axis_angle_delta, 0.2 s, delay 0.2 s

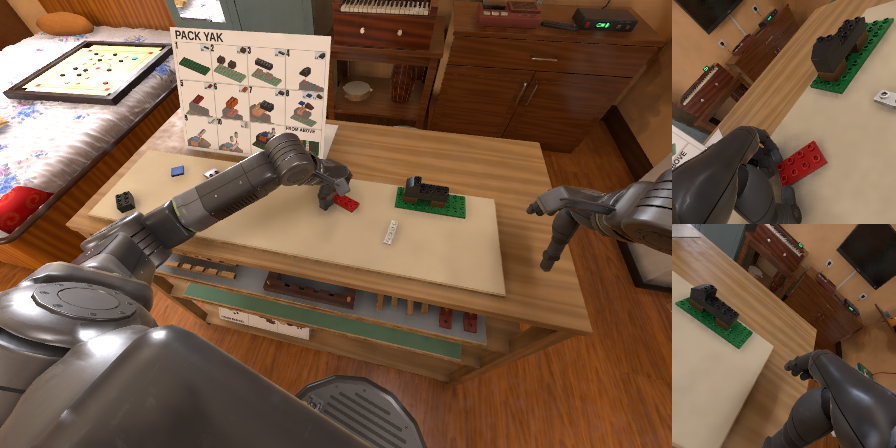R 501 -138 111, 0 0 -100, 97 24 0, 96, tips 15 -12 123, 21 106 124, 4 106 125, -13 107 122, -28 104 102. L 496 269 7, 1 0 -100, -99 15 -1, 18, tips 17 -25 106, 17 -71 108, 6 -44 74, -10 -40 66, -21 -39 60. Base. Head 28 50. Camera 97 36 533, 51 30 -81, 47 -88 -4

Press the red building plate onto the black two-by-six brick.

right position: 0.0 0.0 0.0; thumb: 0.0 0.0 0.0
left position: -0.1 0.0 -0.2; rotation: 0.24 0.97 -0.03 0.2; gripper: 1.3; thumb: 0.0 -0.3 -0.1; index: 0.1 0.7 -0.1; middle: 0.0 0.0 -0.3; ring: 0.0 0.0 -0.3; little: 0.0 0.0 -0.3
base: 0.0 0.0 0.0
